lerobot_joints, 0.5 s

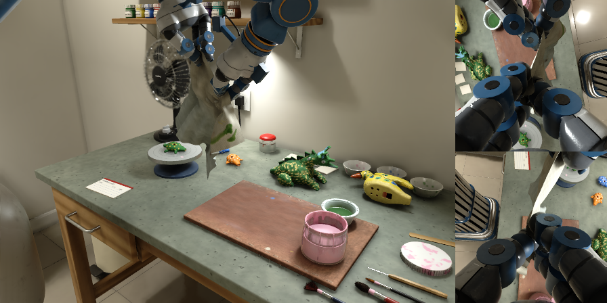R joints 11 31 -23 77 33 85 -41, 496 -310 356, 7 68 -73, 100 0 9, 0, tips 0 -3 115, 18 7 119, -18 9 120. L joints -23 58 38 56 -37 68 43, 510 -233 412, 12 -40 -91, -96 17 -21, 0, tips 0 4 116, 16 -9 120, -17 -8 120. Torso joints 252. Camera -23 -741 491, 72 59 -37, 63 -78 -1
{"right_j1.pos": 11.2, "right_j2.pos": 31.3, "right_j3.pos": -23.4, "right_j4.pos": 76.7, "right_j5.pos": 33.5, "right_j6.pos": 84.9, "right_j7.pos": -41.5, "right_grip.pos": 0, "right_thumb_x.pos": 0.0, "right_thumb_y.pos": -3.4, "right_thumb_z.pos": 115.0, "right_index_x.pos": 17.9, "right_index_y.pos": 7.0, "right_index_z.pos": 119.0, "right_middle_x.pos": -18.0, "right_middle_y.pos": 8.9, "right_middle_z.pos": 119.7, "left_j1.pos": -23.4, "left_j2.pos": 58.0, "left_j3.pos": 38.0, "left_j4.pos": 56.4, "left_j5.pos": -36.8, "left_j6.pos": 67.6, "left_j7.pos": 43.1, "left_grip.pos": 0, "left_thumb_x.pos": 0.0, "left_thumb_y.pos": 4.0, "left_thumb_z.pos": 116.0, "left_index_x.pos": 16.5, "left_index_y.pos": -8.6, "left_index_z.pos": 119.9, "left_middle_x.pos": -16.6, "left_middle_y.pos": -8.1, "left_middle_z.pos": 119.7, "t1.pos": 251.6}

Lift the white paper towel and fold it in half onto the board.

{"right_j1.pos": 11.2, "right_j2.pos": 31.3, "right_j3.pos": -23.4, "right_j4.pos": 76.7, "right_j5.pos": 33.5, "right_j6.pos": 84.9, "right_j7.pos": -41.5, "right_grip.pos": 0, "right_thumb_x.pos": 0.0, "right_thumb_y.pos": 2.6, "right_thumb_z.pos": 110.7, "right_index_x.pos": 15.3, "right_index_y.pos": 1.6, "right_index_z.pos": 116.4, "right_middle_x.pos": -15.5, "right_middle_y.pos": 1.9, "right_middle_z.pos": 116.5, "left_j1.pos": -23.4, "left_j2.pos": 58.0, "left_j3.pos": 38.0, "left_j4.pos": 56.4, "left_j5.pos": -36.8, "left_j6.pos": 67.6, "left_j7.pos": 43.1, "left_grip.pos": 0, "left_thumb_x.pos": 0.0, "left_thumb_y.pos": -3.4, "left_thumb_z.pos": 111.1, "left_index_x.pos": 14.8, "left_index_y.pos": -2.1, "left_index_z.pos": 116.7, "left_middle_x.pos": -14.8, "left_middle_y.pos": -1.9, "left_middle_z.pos": 116.9, "t1.pos": 251.6}
